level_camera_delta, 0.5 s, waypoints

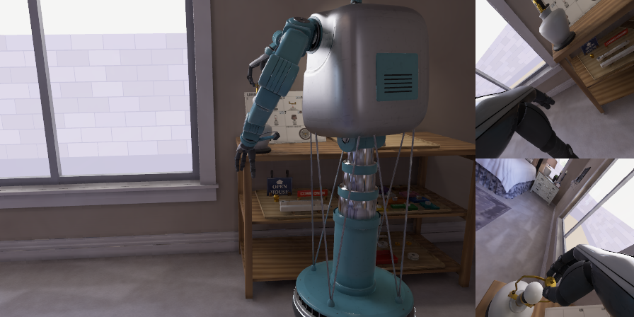R 89 39 1735, -1 100 -3, -96 0 27, 17, tips 14 29 124, 23 61 125, 6 61 125. L 27 358 1363, 0 100 0, 40 0 -92, 96, tips 15 12 123, 21 -106 124, 4 -106 125. Base. Camera 1097, 0 22 98, 100 2 0

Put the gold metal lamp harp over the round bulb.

R502513500502501499485t501509498i499495499m500496498 L500500500
